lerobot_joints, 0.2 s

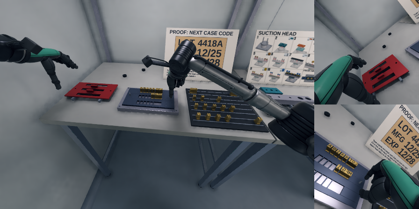R joints 83 31 -63 100 41 -94 64, 602 -91 68, 1 0 -100, 99 -16 1, 16, tips 15 25 125, 15 68 125, 7 43 74, -10 40 66, -21 39 59. L joints 86 73 -58 103 72 -59 22, 613 331 151, 24 -4 -97, -96 15 -24, 96, tips 15 12 123, 21 -106 124, 4 -106 125, -13 -107 122, -28 -104 102. Torso joints 180. Base. Camera 181 -5 373, 74 -4 -67, -5 -100 1
{"right_j1.pos": 83.1, "right_j2.pos": 31.5, "right_j3.pos": -62.6, "right_j4.pos": 99.6, "right_j5.pos": 41.2, "right_j6.pos": -94.2, "right_j7.pos": 63.9, "right_grip.pos": 16, "right_thumb_x.pos": 14.7, "right_thumb_y.pos": 25.0, "right_thumb_z.pos": 124.7, "right_index_x.pos": 15.1, "right_index_y.pos": 68.4, "right_index_z.pos": 125.5, "right_middle_x.pos": 6.7, "right_middle_y.pos": 43.0, "right_middle_z.pos": 74.2, "right_ring_x.pos": -10.1, "right_ring_y.pos": 40.4, "right_ring_z.pos": 66.0, "right_little_x.pos": -21.4, "right_little_y.pos": 39.0, "right_little_z.pos": 59.4, "left_j1.pos": 85.6, "left_j2.pos": 72.9, "left_j3.pos": -57.7, "left_j4.pos": 102.8, "left_j5.pos": 71.5, "left_j6.pos": -59.4, "left_j7.pos": 21.8, "left_grip.pos": 100, "left_thumb_x.pos": 15.1, "left_thumb_y.pos": 12.0, "left_thumb_z.pos": 123.1, "left_index_x.pos": 21.1, "left_index_y.pos": -105.7, "left_index_z.pos": 124.2, "left_middle_x.pos": 4.0, "left_middle_y.pos": -106.2, "left_middle_z.pos": 125.3, "left_ring_x.pos": -12.5, "left_ring_y.pos": -106.9, "left_ring_z.pos": 121.5, "left_little_x.pos": -28.1, "left_little_y.pos": -104.4, "left_little_z.pos": 102.2, "t1.pos": 180.2, "forward.pos": 0.0, "left.pos": 0.0, "turn_left.pos": 0.0}

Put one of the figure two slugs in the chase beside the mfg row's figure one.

{"right_j1.pos": 80.3, "right_j2.pos": 40.8, "right_j3.pos": -60.1, "right_j4.pos": 106.4, "right_j5.pos": 43.9, "right_j6.pos": -92.7, "right_j7.pos": 61.9, "right_grip.pos": 16, "right_thumb_x.pos": 14.8, "right_thumb_y.pos": 25.1, "right_thumb_z.pos": 124.7, "right_index_x.pos": 15.0, "right_index_y.pos": 68.0, "right_index_z.pos": 125.4, "right_middle_x.pos": 6.6, "right_middle_y.pos": 43.2, "right_middle_z.pos": 73.7, "right_ring_x.pos": -10.1, "right_ring_y.pos": 40.4, "right_ring_z.pos": 66.2, "right_little_x.pos": -21.2, "right_little_y.pos": 39.6, "right_little_z.pos": 58.6, "left_j1.pos": 85.7, "left_j2.pos": 72.8, "left_j3.pos": -57.7, "left_j4.pos": 102.8, "left_j5.pos": 71.5, "left_j6.pos": -59.5, "left_j7.pos": 21.9, "left_grip.pos": 100, "left_thumb_x.pos": 15.1, "left_thumb_y.pos": 12.0, "left_thumb_z.pos": 123.1, "left_index_x.pos": 21.1, "left_index_y.pos": -105.7, "left_index_z.pos": 124.2, "left_middle_x.pos": 4.0, "left_middle_y.pos": -106.2, "left_middle_z.pos": 125.3, "left_ring_x.pos": -12.5, "left_ring_y.pos": -106.9, "left_ring_z.pos": 121.5, "left_little_x.pos": -28.1, "left_little_y.pos": -104.4, "left_little_z.pos": 102.2, "t1.pos": 179.7, "forward.pos": -0.1, "left.pos": 0.0, "turn_left.pos": 0.0}
